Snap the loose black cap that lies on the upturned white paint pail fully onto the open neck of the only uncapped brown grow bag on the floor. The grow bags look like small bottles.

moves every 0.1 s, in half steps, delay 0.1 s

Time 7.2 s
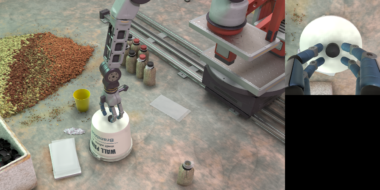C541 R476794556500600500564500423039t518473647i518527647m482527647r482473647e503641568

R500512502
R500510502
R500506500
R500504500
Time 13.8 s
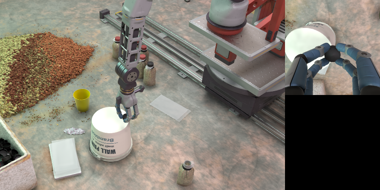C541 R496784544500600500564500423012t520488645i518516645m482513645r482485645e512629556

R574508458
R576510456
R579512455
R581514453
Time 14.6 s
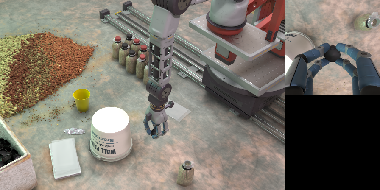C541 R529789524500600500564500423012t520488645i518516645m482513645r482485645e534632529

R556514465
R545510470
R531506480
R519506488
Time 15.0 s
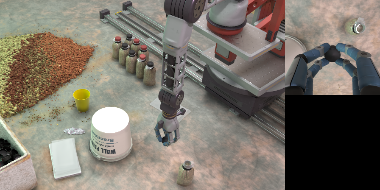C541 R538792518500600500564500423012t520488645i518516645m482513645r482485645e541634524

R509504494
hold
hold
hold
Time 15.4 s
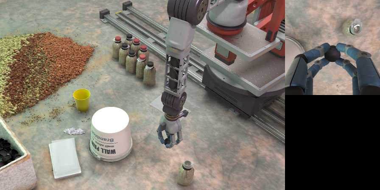C541 R540792517500600500564500423012t520488645i518516645m482513645r482485645e544635522

R504502499
R509504494
R517506485
R522506480
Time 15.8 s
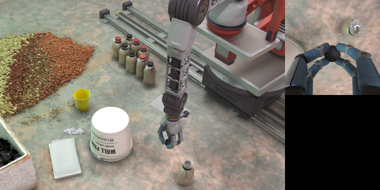C541 R541793516500600500564500424012t520488645i518516645m482513645r482485645e544635521

R530510475
R532514472
R535516470
R534516472
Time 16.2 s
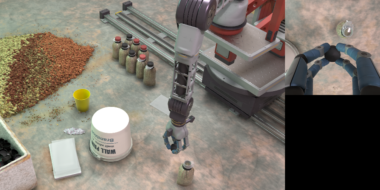C541 R548795511500600500564500424012t520488645i518516645m482513645r482485645e550637518

R531518476
R530520482
R528520483
R524520484
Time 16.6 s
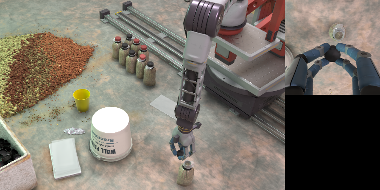C541 R554799506500600500564500423012t520488645i518516645m482513645r482485645e557641514

R520518490
R516516493
R511512496
R506508499
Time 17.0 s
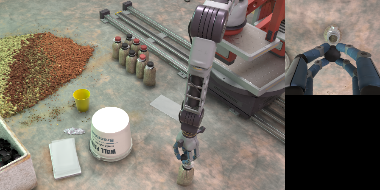C541 R558803504500600500564500423012t520488645i518516645m482513645r482485645e561645512

R502504498
hold
R500500500
hold
hold
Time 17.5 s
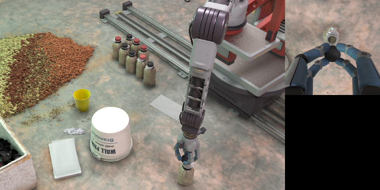C541 R559803504500600500564500423012t520488645i518516645m482513645r482485645e562646511

R502502500
R504504503
R505506505
R507508507
R511512508
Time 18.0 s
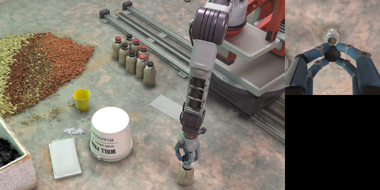C541 R559804505500600500564500423012t520488645i518516645m482513645r482485645e562647511

R511514508
R509514508
R509514508
R507516506
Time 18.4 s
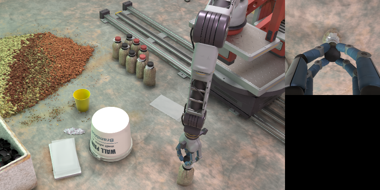C541 R561807506500600500564500423012t520488645i518516645m482513645r482485645e563649511

R504516503
R502514502
R502512500
R500510500
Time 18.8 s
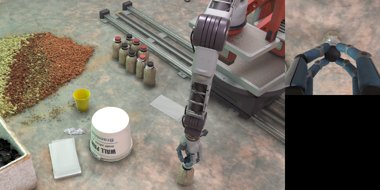C541 R562810507500600500564500423012t520488645i518516645m482513645r482485645e564652510

R500506502
R500504502
hold
hold
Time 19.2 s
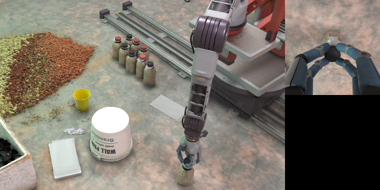C541 R562812507500600500564500424012t520488645i518516645m482513645r482485645e564654510

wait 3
R500502500
hold
R500504500
hold
R500504500
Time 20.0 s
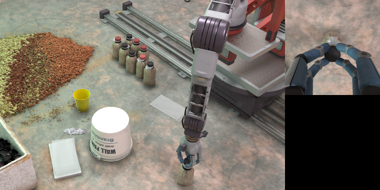C541 R562812507500600500564500423012t520488645i518516645m482513645r482485645e564655510

hold
R502504500
hold
hold
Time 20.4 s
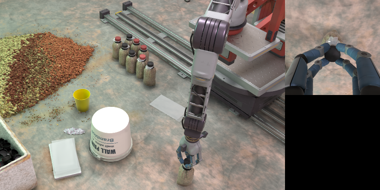C541 R562813507500600500564500423012t520488645i518516645m482513645r482485645e564655510

R500502500
hold
R500504500
hold
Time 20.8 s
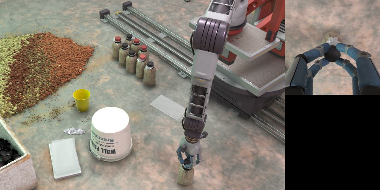C541 R562813507500600500564500423012t520488645i518516645m482513645r482485645e564655510

R500502500
R500502500
hold
R500502500
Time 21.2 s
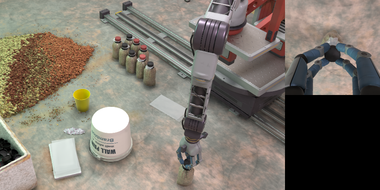C541 R562814507500600500564500423012t520488645i518516645m482513645r482485645e564656510

hold
R500502500
R500502500
R500502500
R500502500
R500502498
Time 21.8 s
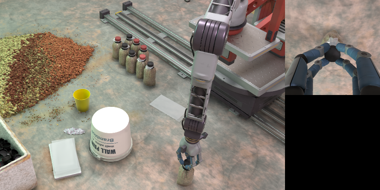C541 R562814507500600500564500423012t520488645i518516645m482513645r482485645e564657510

R500502498
R500502500
R500502500
R498502500
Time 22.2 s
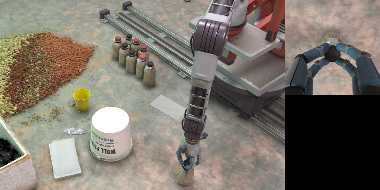C541 R562815507500600500564500423012t520488645i518516645m482513645r482485645e564657510

R498504500
hold
R500504500
Rt499512494i500478490m500481491r500522490
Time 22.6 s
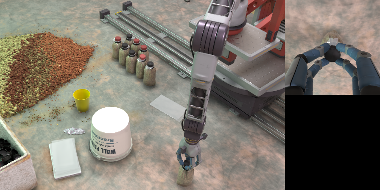C541 R562815507500600500564500424012t520488645i518516645m482513645r482485645e564658510

R500504500
Rt499514493i500475488m500478489r500524488
R500504500t499512494i500478490m500481491r500521490
Rt498514493i500475488m500478489r500524488
R500500500t498517491i500471485m500475486r500528485
Rm500474486
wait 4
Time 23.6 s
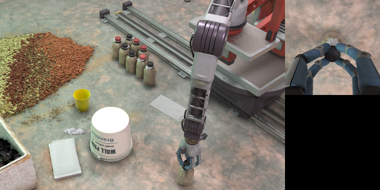C541 R562815507500600500564500424011t520488645i518515645m482512645r482485645e564658510

Rt499516492i500473486m500476487r500527486
R500504500t499511495i500480491m500483492r500520491
R500508500
R500510500t498512495i500477490m500481491r500522490
R500512500t498515493i500474488m500478489r500525488
Rt498517492i500471486m500475487r500528486
R500510500t499517491i500471485m500475486r500528485
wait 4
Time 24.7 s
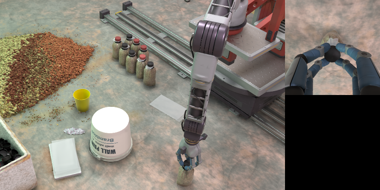C541 R562816507500600500565500424011t520489644i518515645m482512644r482486645e564658510

hold
hold
R500510500
hold
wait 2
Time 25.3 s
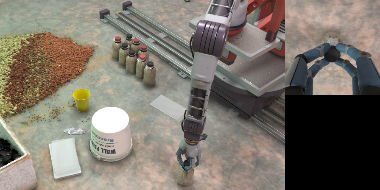C541 R562816507500600500564500424011t520489644i518515645m482511644r482486644e564658510

R500506500
R502504500
R502502500
hold
R500500500
R500498500
R500496500t498514494i500475489m500479490r500524489
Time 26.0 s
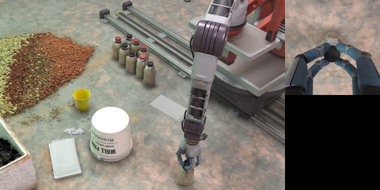C541 R562816507500600500564500423011t521489644i518515645m482511644r482486644e564658510

Ri500476489m500480490r500523489
R500496500
Rt498516492i500472486m500477488r500526487
Rt498517491i500471485m500476487r500527486
